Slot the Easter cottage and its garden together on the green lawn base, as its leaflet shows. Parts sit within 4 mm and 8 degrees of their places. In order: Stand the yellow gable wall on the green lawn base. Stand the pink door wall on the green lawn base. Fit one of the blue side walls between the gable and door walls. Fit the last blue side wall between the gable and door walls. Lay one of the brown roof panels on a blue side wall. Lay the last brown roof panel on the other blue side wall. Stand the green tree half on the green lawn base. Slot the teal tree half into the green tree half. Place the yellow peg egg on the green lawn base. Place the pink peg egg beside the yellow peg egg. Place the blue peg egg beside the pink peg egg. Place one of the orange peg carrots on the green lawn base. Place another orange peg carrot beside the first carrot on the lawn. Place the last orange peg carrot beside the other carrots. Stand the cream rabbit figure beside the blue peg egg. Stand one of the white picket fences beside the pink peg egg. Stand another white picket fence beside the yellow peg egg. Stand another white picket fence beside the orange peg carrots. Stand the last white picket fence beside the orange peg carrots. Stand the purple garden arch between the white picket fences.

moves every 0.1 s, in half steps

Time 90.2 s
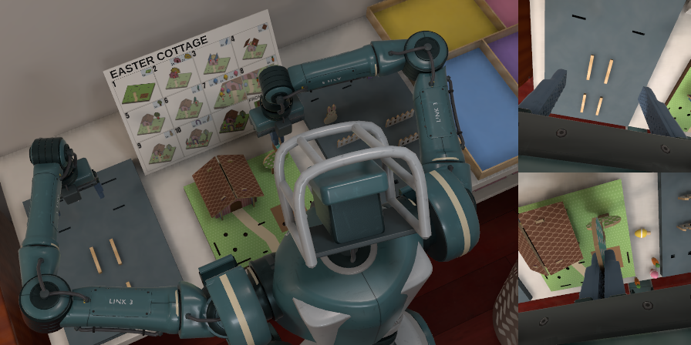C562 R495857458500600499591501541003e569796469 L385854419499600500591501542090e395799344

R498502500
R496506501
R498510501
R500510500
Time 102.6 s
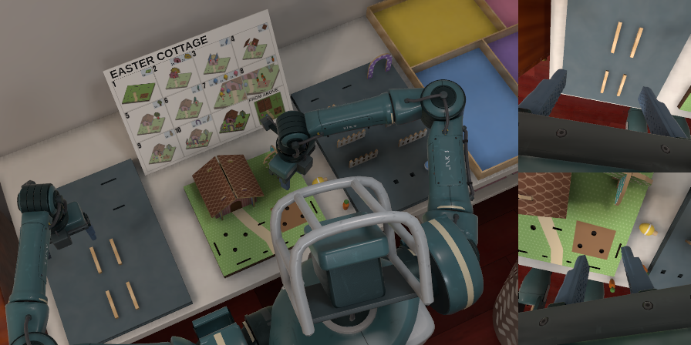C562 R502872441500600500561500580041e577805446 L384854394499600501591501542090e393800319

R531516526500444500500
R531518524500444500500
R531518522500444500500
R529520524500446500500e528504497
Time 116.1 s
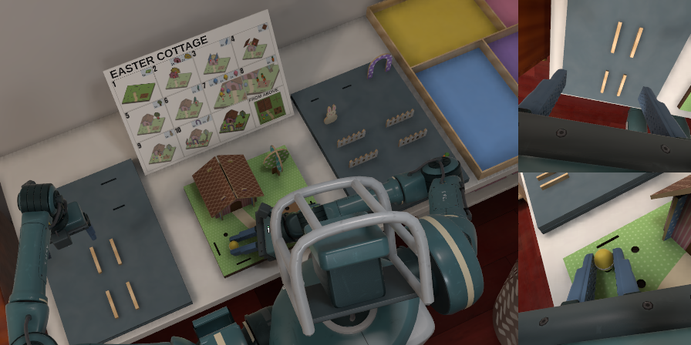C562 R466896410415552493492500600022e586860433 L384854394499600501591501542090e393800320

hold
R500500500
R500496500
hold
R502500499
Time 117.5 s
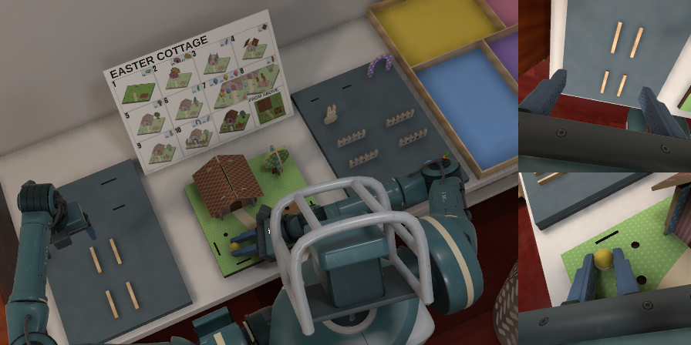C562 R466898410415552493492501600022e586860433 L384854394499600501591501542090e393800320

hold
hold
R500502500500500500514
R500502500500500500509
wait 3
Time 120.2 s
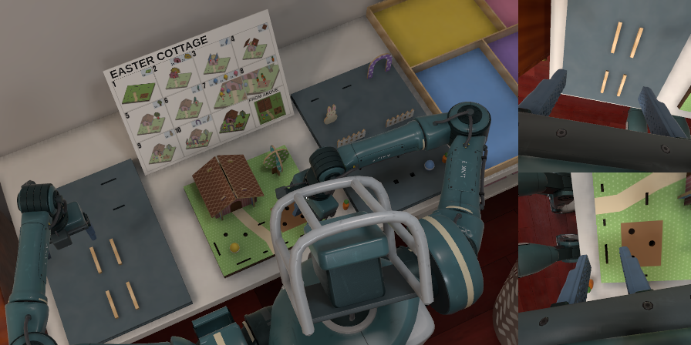C562 R508882418478597486445500583037e594823444 L384854394499600501591501542090e393799320

R574506527513470483500
R576510525514470485500
R580514524514472485500
R577520523514474487500e549490479
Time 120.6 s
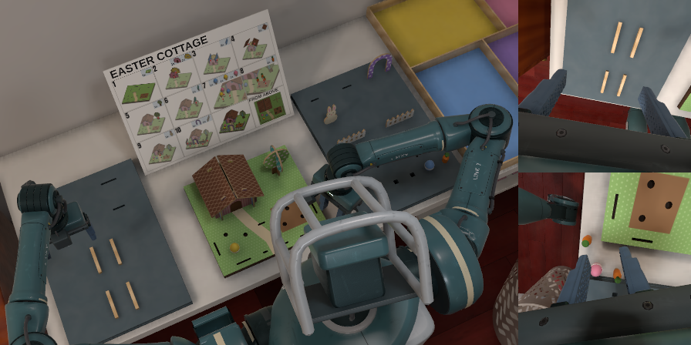C562 R527884424494600494426500567037e604821440 L384854394499600501591500542090e393799320

R567526519513478489500
R548532514508486492500
R525536506503494497500
R510530502
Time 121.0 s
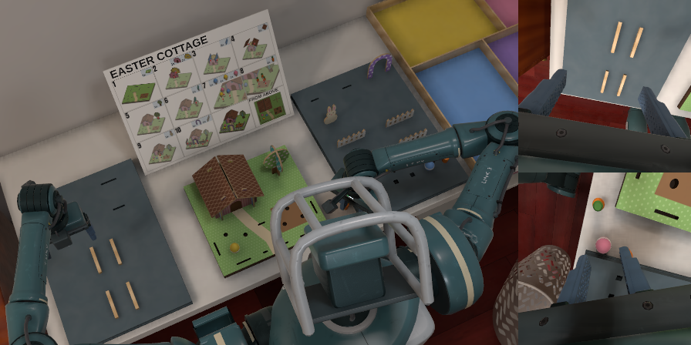C562 R538891428500600500419500558037e612821437 L384854394499600501591501542090e393800319

hold
R498502500
R498500500
hold
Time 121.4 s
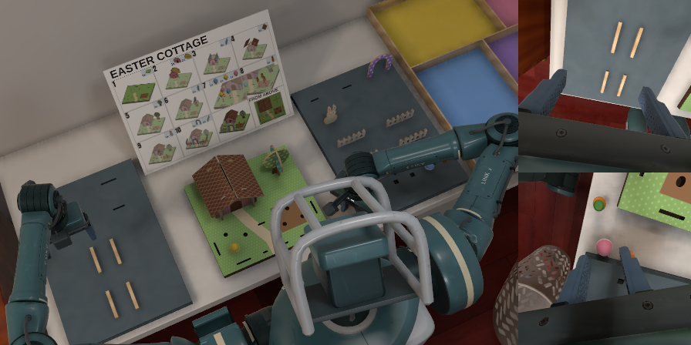C562 R538892428500600500419500558037e612822437 L384854394499600501591501542090e393800320

R500508500
R499520498
R499530498
R500534500
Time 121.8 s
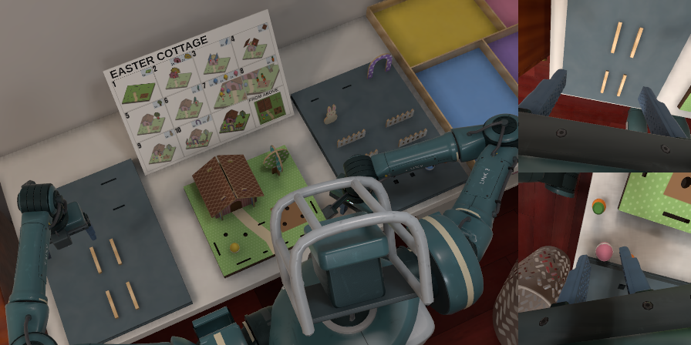C562 R538896427500600500419500558037e611824437 L384854394499600501591501542090e393800320

R500532500
R500526500
R500516500
hold
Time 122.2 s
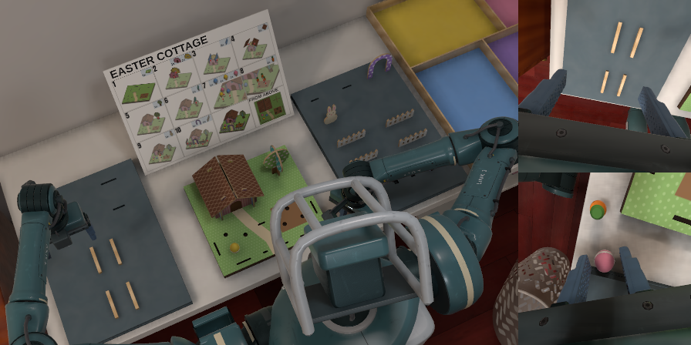C562 R538902427500600499419500558037e610827437 L384854394499600501591501542090e393800320

R500502500500500500463
hold
R500500500
hold
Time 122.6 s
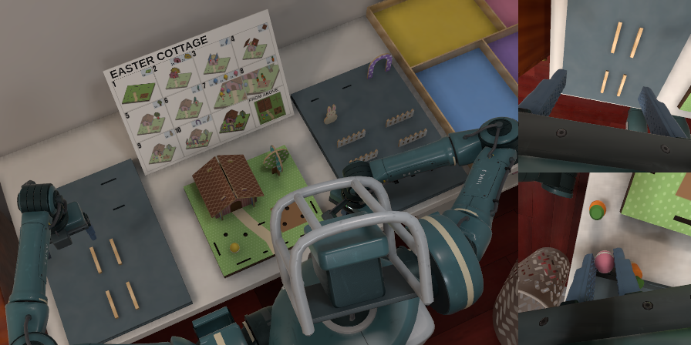C562 R538902427500600499419500558022e610827437 L384854394499600501591501542090e393800320

hold
hold
R500492502
R500478502
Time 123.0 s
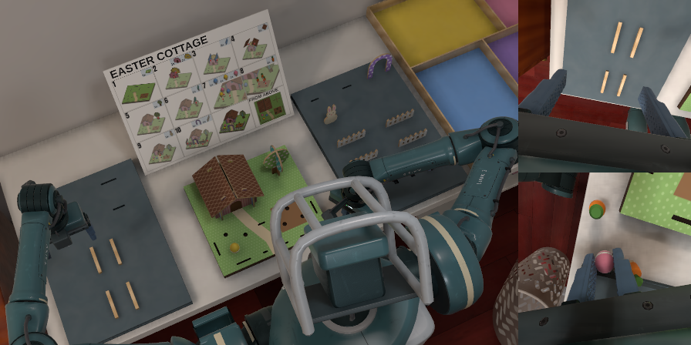C562 R538901428500600499419500558021e610826437 L384854394499600501591501542090e393800320

R494464500500502500500
R486452499500504500500
R472448495500518498500
R456452495500536498500e457482524
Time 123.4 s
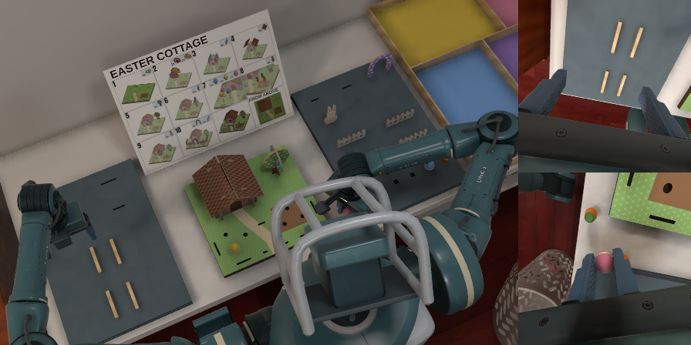C562 R533891427501600500425501566021e608823439 L384854394499600501591501542090e393800320

R446460495500550500500e440480526
R441468496500556500500e440490524
R439472495500556500500e437496521
R439478495500556502500e438492517
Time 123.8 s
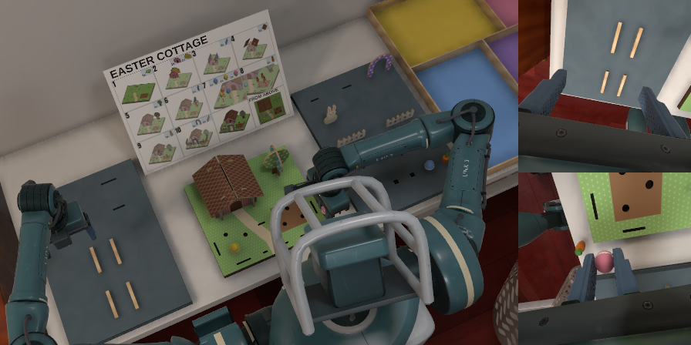C562 R520884426501600500458501591021e594820444 L384854394499600501591501542090e393799320

R441482496500558500500e441498514
R439484495500558500500e437498511 Le500500500
R440488493500558500500
R444486494502558500500
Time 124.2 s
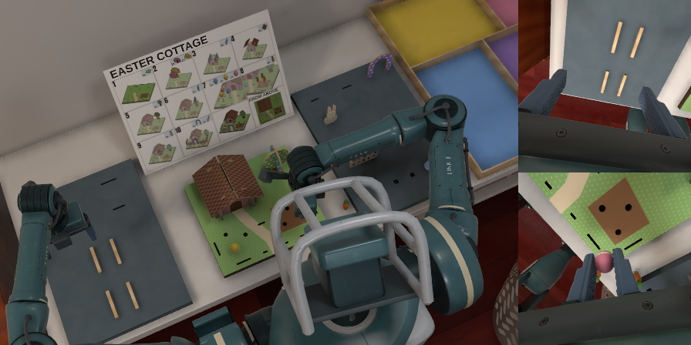C562 R509881425501600499496501600021e580820447 L384854394499600500591501542090e393800319

R444484494502558500500
R444490494500558502500
R444490494500558502500
R444488494500558500500
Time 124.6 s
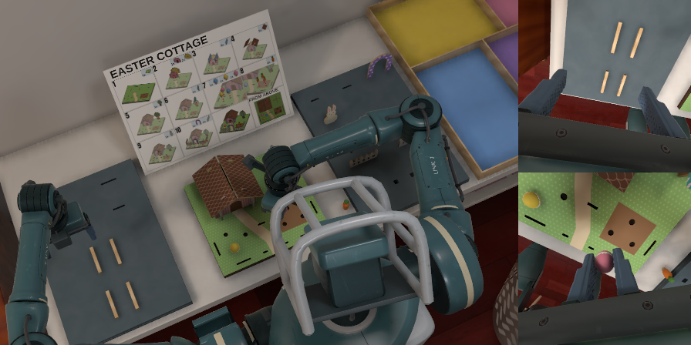C562 R496878424500600499540501592021e568819447 L384854394499600501591501542090e393800320

R444486494500556500500
R441486496500556500500
R439490497500558500500
R435494494502558500500
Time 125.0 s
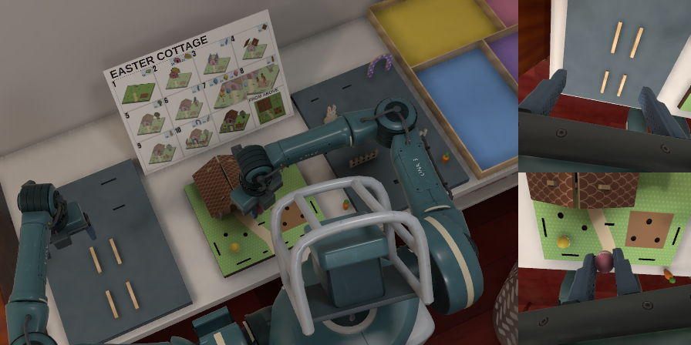C562 R482875423500600499579500562021e555819445 L384854394499600501591501542090e393800320

R432498493502558500500
R429502495500556502500
R432508493500552502500
R440518491502544500500
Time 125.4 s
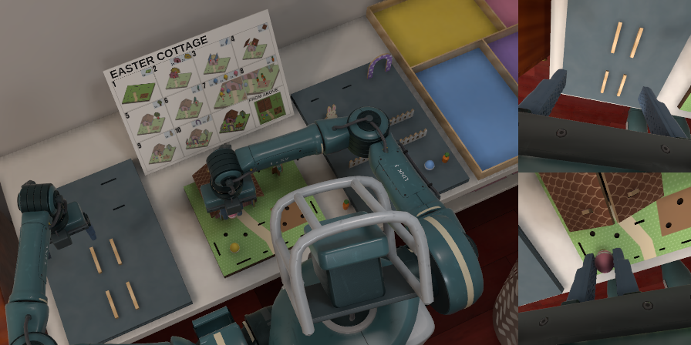C562 R468876421500600499596500529021e541819440 L384854394499600501591501542090e393800320

R456532493502528500500
R476546496500512502500
R494554500
R502562500
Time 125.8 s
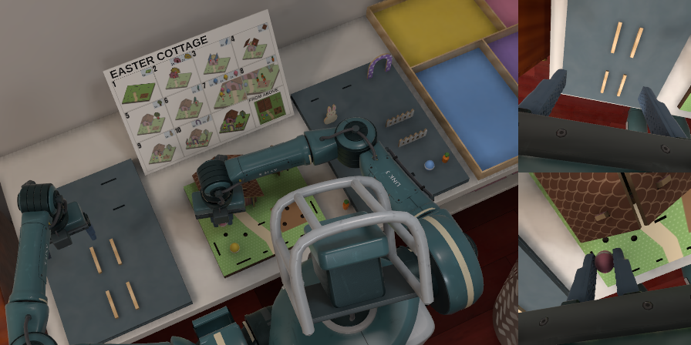C562 R462885420500600499599500516021e535824437 L384854394499600501591501542090e393800320

R502558500
R502548500
R502530500
R500512500
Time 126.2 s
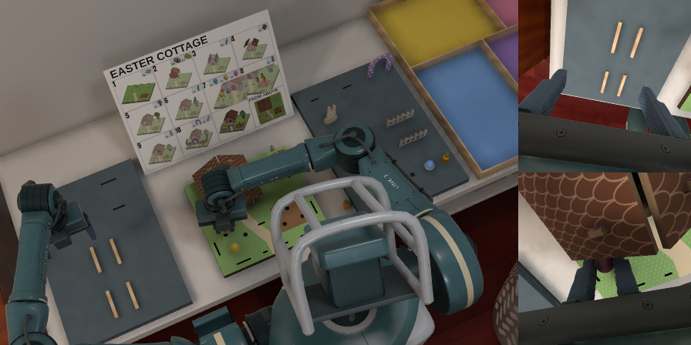C562 R463895420499600499599501517021e535829436 L384854394499600501591501542090e393800320

hold
R500500498
hold
R500504498499500498500
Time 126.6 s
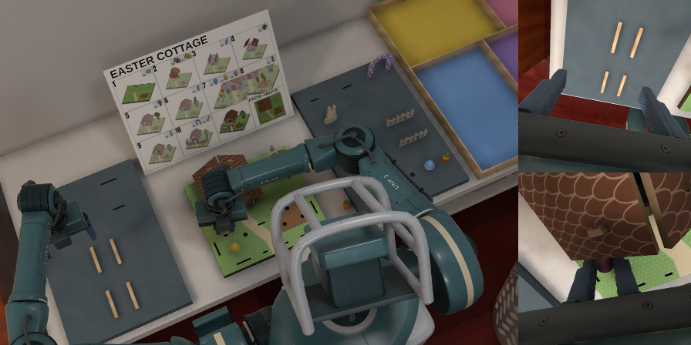C562 R463896420499600499599501517021e535829436 L384854394499600501591501542090e393800320

R501510496495500497500
R501514494495500497500
R500512498
R500508500
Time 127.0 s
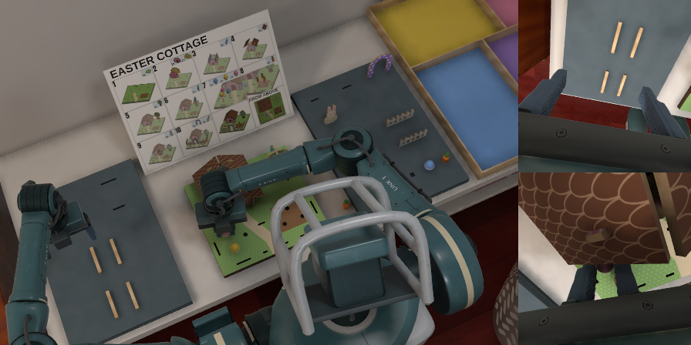C562 R463898419502600497599499517021e535831435 L384854394499600501591501542090e393800320

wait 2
R498500500
R498496500
hold
R498500501
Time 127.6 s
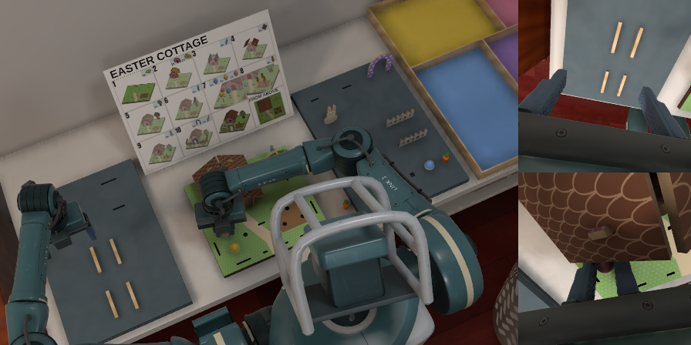C562 R462897419501600497599499517021e534831435 L384854394499600501591501542090e393800320

R498506501
R498510501
hold
hold
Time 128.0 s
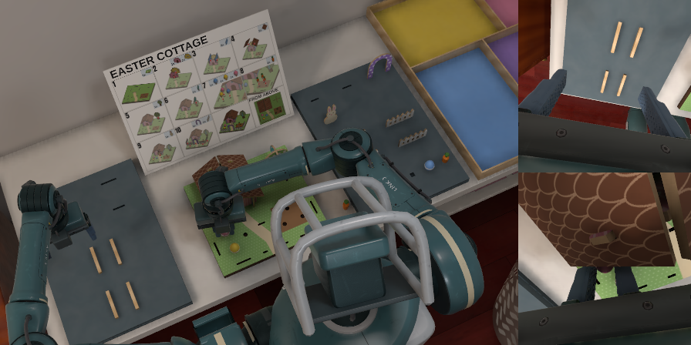C562 R462898420502600497599499517021e534831435 L384854394499600501591501542090e393800320

hold
hold
R499506498
R499510498
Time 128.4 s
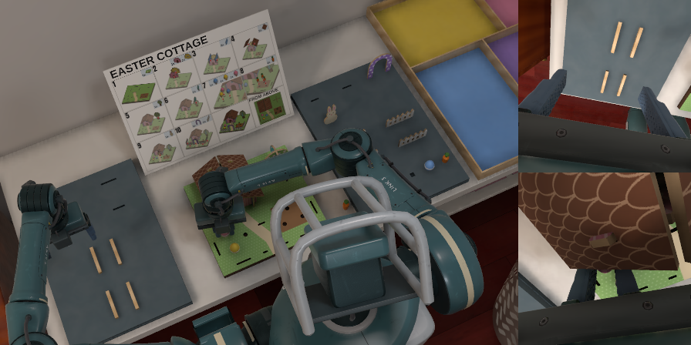C562 R462899420502600497599499517021e534831435 L384854394499600501591501542090e393800320

R497508497
R497504497
hold
R499502498498500501500
hold
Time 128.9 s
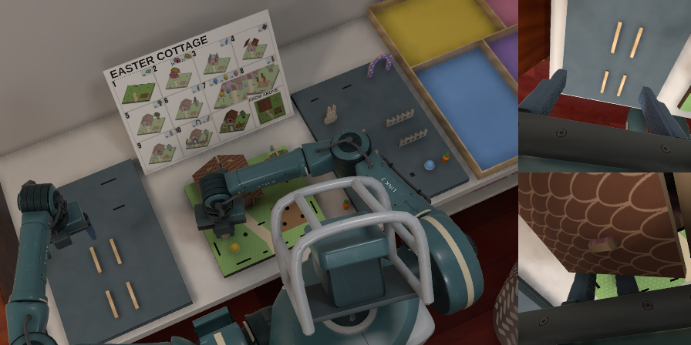C562 R462900420502600497599499517021e534832435 L384854394499600501591501542090e393800320

R499502498500500502514
R497502497500500502510
hold
hold
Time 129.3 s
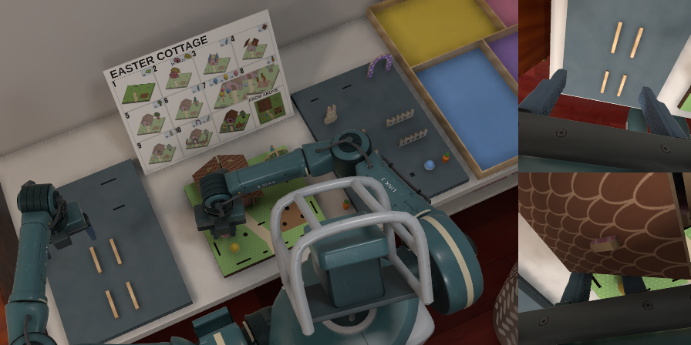C562 R462900419501600496599500517031e534832435 L384854394499600501591501542090e393800319

R502494500
R502476499
R500452500500500500505
R501434504
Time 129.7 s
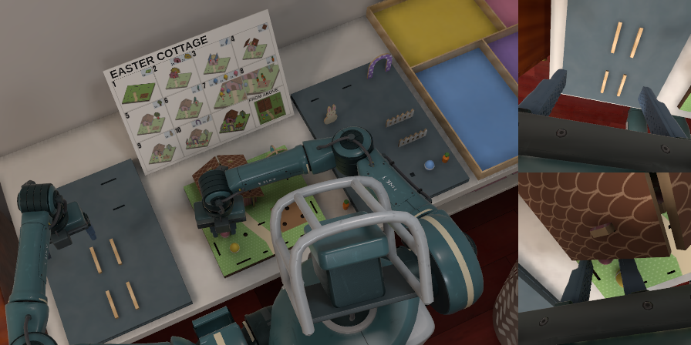C562 R462897419501600496599500517031e534830436 L384854394499600501591501542090e393800320

R504426509
R524430512
R548442514
R571456522
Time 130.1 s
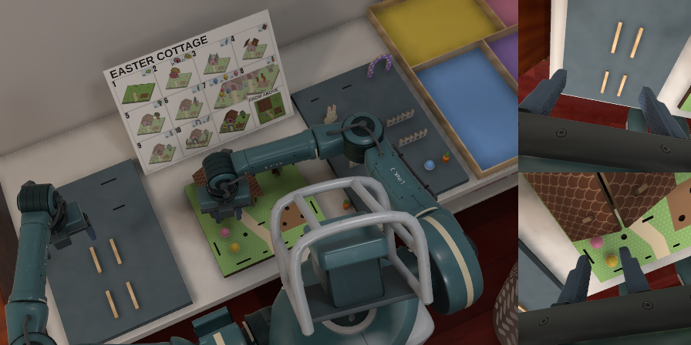C562 R466881421501600496599500517036e540822440 L383854394499600501591500542090e393800320

R586468528
R595480532500500498500e594482530
R598486535e597482524
R600490536500500498500
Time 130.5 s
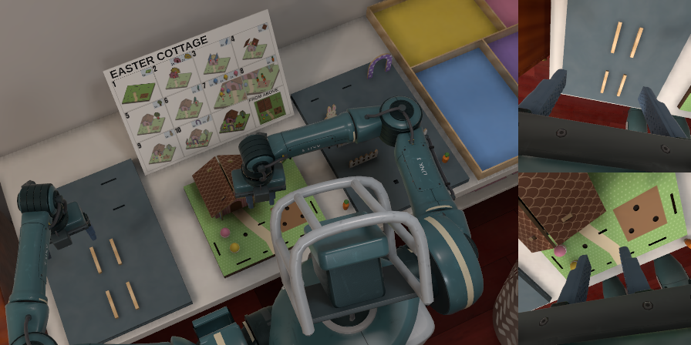C562 R487875429501600497599500517036e560818446 L384854394499600501591500542090e393800320

R600492536
R602496536500500500500
R602502536
R600510538500500498500
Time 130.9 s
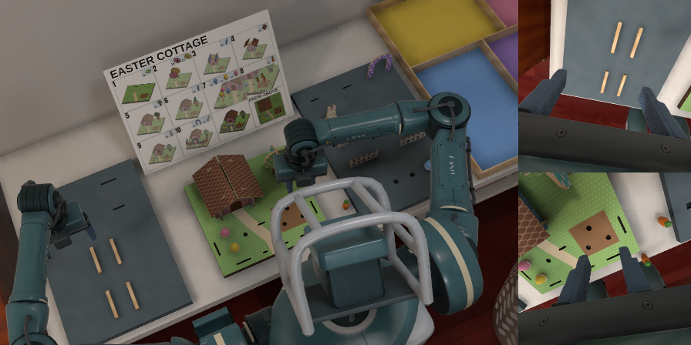C562 R507873436500600498599500516036e584817446 L384854394499600501591500542090e393800319

R597514539
R596514535
R598510529502500500500
R602508530
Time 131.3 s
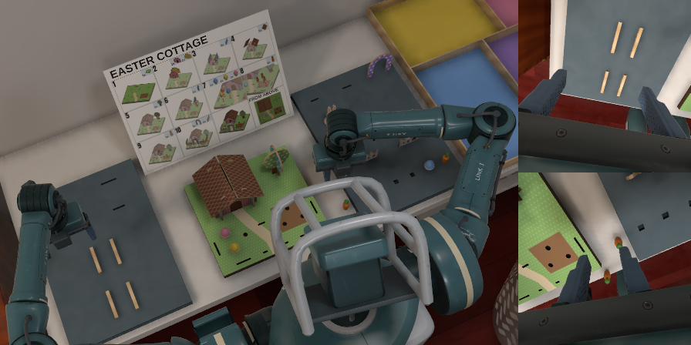C562 R529876443500600498599500516036e606819440 L384854394499600501591500542090e393800319

R601506532e587494450
R600506538
R599506541
R603510540
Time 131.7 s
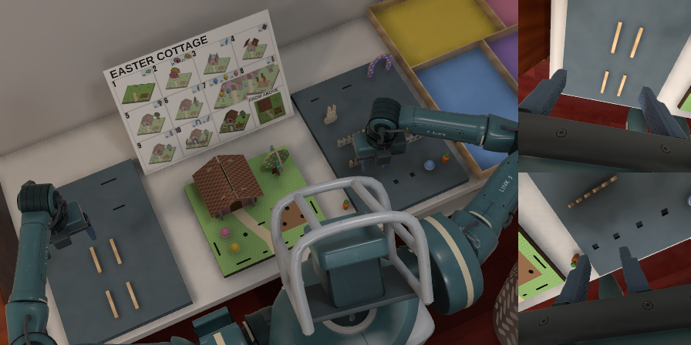C562 R554878452500600499599500516036e625818428 L384854394499600501591501542090e393800320

R606512539502500499500
R602518536
R596522535
R586528528
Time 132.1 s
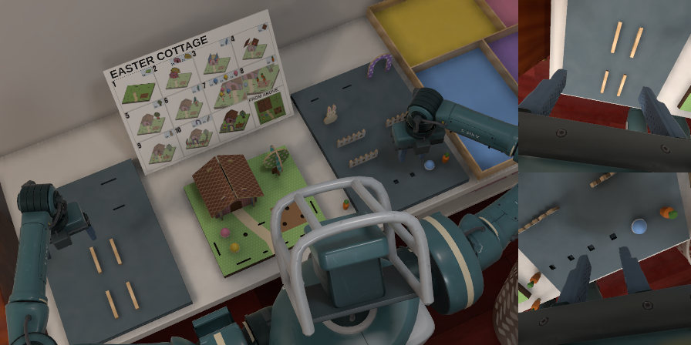C562 R574881459500600499599500516036e636819415 L384854394499600501591500542090e393800319

R571534520
R547536512
R525534506
R509520504
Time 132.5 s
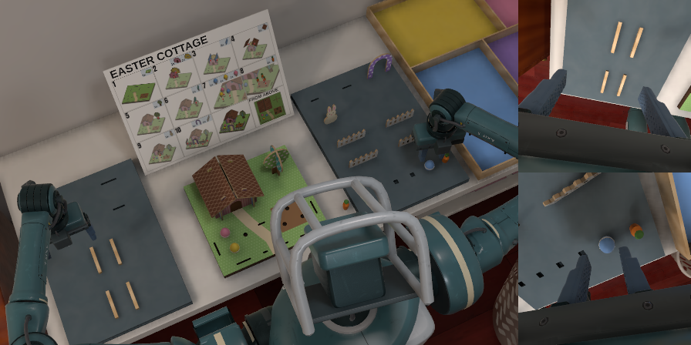C562 R588889463500600499599500517036e639819411 L384854394499600501591501542090e393800319

R502508500
hold
hold
R500512498
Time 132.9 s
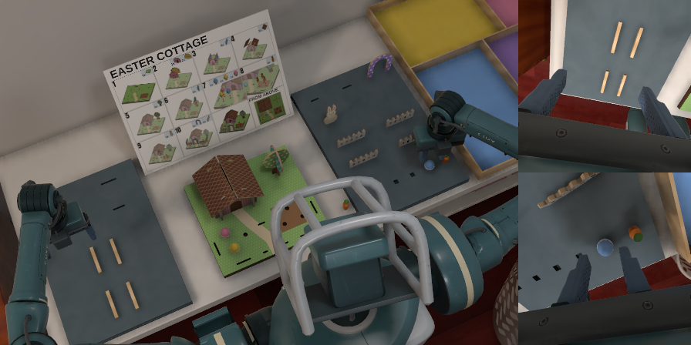C562 R588890463501600500599500516036e639819411 L384854394499600501591501542090e393800320

R501526494
R501534494
R500536498
R500530500
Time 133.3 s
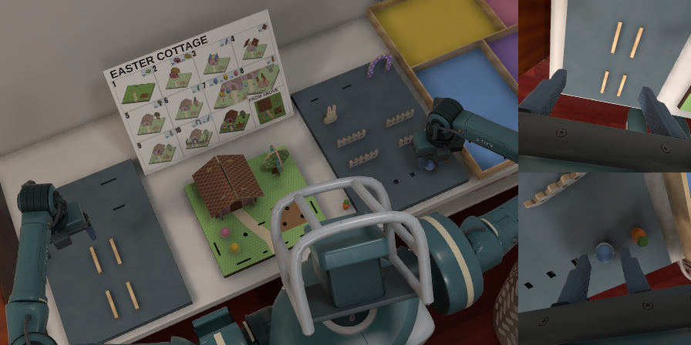C562 R588897463501600500599500516036e639820411 L384854394499600501591501542090e393800320

R500522500
R500512500
hold
hold
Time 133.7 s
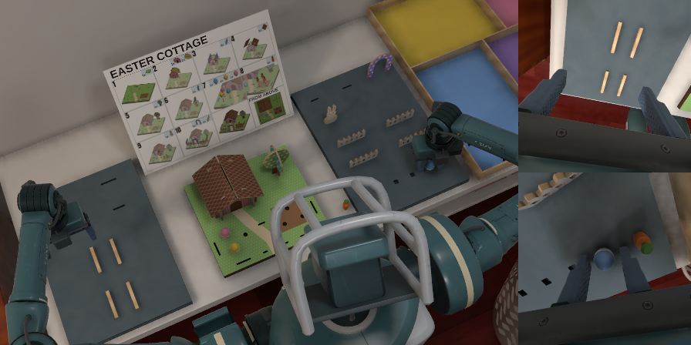C562 R588900462501600500599499516036e638821412 L384854394499600501591501542090e393800320

R500498500500500500464
hold
hold
hold
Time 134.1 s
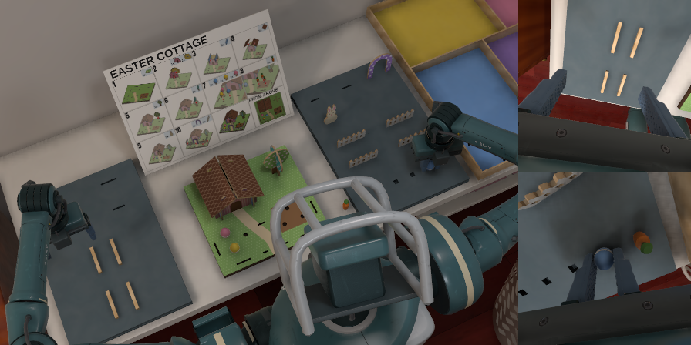C562 R588900462501600500599499516022e638821412 L384854394499600501591501542090e393800320

hold
R500488502
R496476501
R489462495
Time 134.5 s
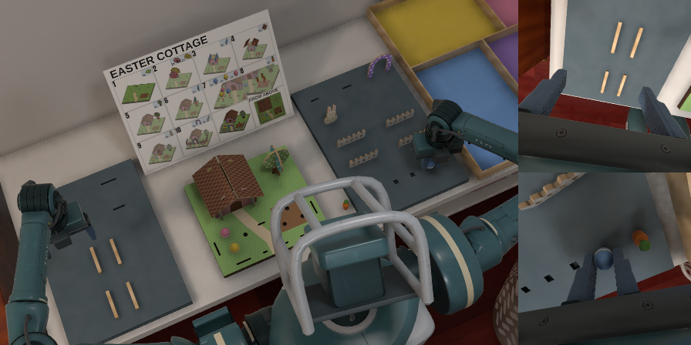C562 R588897463501600500599500516021e638820411 L384854394499600501591501542090e393800320

R478454490
R455458482
R430470476
R411476469500500500500e471498542
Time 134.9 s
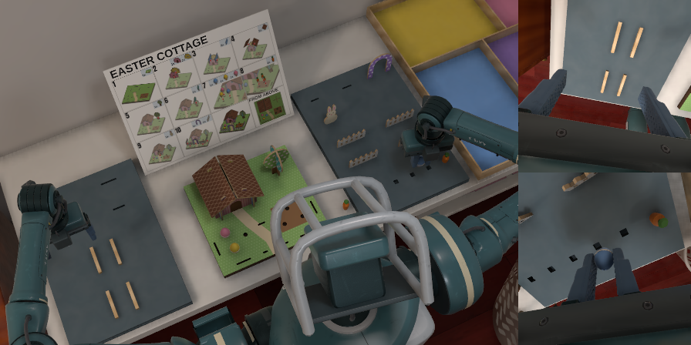C562 R578888459501600500599499516021e637820414 L384854394499600501591501542090e393800320

R404482465e463498550
R402490465e455500555
R402494465
R402494463500500502500
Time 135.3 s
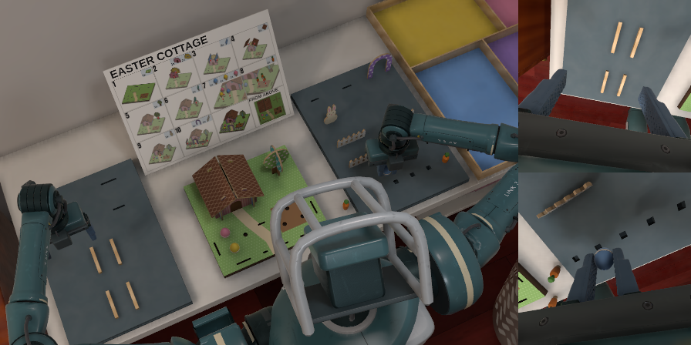C562 R559886452501600500599499516021e626820426 L384854394499600501591501542090e393800320

R403494459
R405494460
R407496460
R406496464
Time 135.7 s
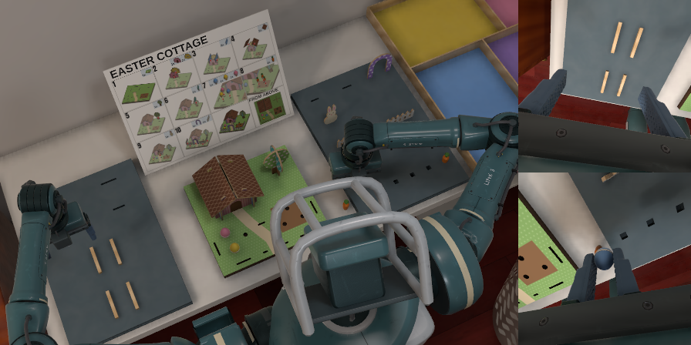C562 R536884442500600500599500516021e610822438 L384854394499600501591501542090e393800320

R405496468e407498541
R403498467
R402500465
R403502461
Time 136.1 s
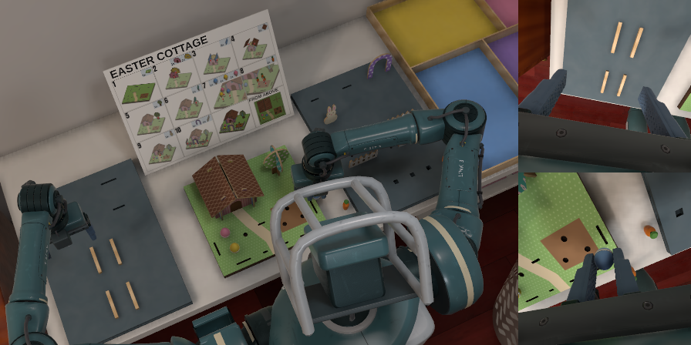C562 R517884436500600500599500516021e588822445 L384854394499600501591501542090e393800320

R403502461
R405508462
R405514462
R405518462
